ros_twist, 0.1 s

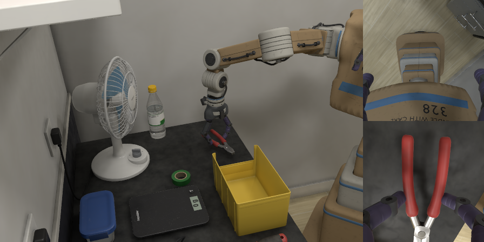R 342 -526 798, 0 0 -100, -88 47 0, 43, tips 0 -30 146, 0 30 146. L 281 -41 1123, 0 0 -100, 0 -100 0, 126, tips 0 75 146, 0 -74 147. Camera 1346 39 1565, -70 -50 -51, -54 84 -8

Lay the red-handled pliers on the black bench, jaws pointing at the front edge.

right_twist: {linear: {x: 0.117, y: 0.068, z: -0.005}, angular: {x: 0.02, y: 0.04, z: 1.62}}
right_gripper: {position: 0.028}
right_thumb: {thumb_x: 0.000, thumb_y: 0.000, thumb_z: 0.000}
right_index: {index_x: 0.000, index_y: 0.000, index_z: 0.000}
left_twist: {linear: {x: 0.000, y: 0.000, z: 0.000}, angular: {x: 0.00, y: 0.00, z: 0.00}}
left_gripper: {position: 0.126}
left_thumb: {thumb_x: 0.000, thumb_y: 0.000, thumb_z: 0.000}
left_index: {index_x: 0.000, index_y: 0.000, index_z: 0.000}
